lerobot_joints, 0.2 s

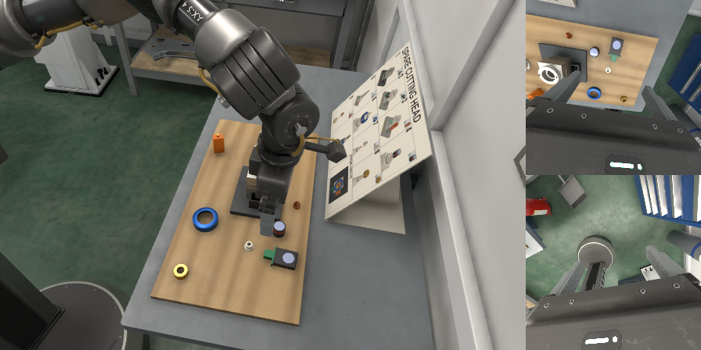R joints -33 138 46 113 -74 36 150, 453 -359 307, 0 0 -100, 0 -100 0, 110. L joints 116 16 -129 64 -72 35 -38, 647 261 209, 0 0 -100, 11 -99 0, 110. Torso joints 770. Camera 741 -115 719, -20 63 -75, 94 35 5
{"right_j1.pos": -32.8, "right_j2.pos": 137.9, "right_j3.pos": 45.6, "right_j4.pos": 113.3, "right_j5.pos": -74.1, "right_j6.pos": 35.6, "right_j7.pos": 150.0, "right_grip.pos": 100, "left_j1.pos": 115.9, "left_j2.pos": 15.8, "left_j3.pos": -129.0, "left_j4.pos": 64.5, "left_j5.pos": -72.4, "left_j6.pos": 35.4, "left_j7.pos": -38.0, "left_grip.pos": 100, "t1.pos": 770.0}

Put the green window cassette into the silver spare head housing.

{"right_j1.pos": -32.8, "right_j2.pos": 137.9, "right_j3.pos": 45.6, "right_j4.pos": 113.2, "right_j5.pos": -74.1, "right_j6.pos": 35.6, "right_j7.pos": 150.0, "right_grip.pos": 100, "left_j1.pos": 114.9, "left_j2.pos": 16.0, "left_j3.pos": -128.8, "left_j4.pos": 64.6, "left_j5.pos": -71.8, "left_j6.pos": 34.6, "left_j7.pos": -37.6, "left_grip.pos": 64, "t1.pos": 769.9}
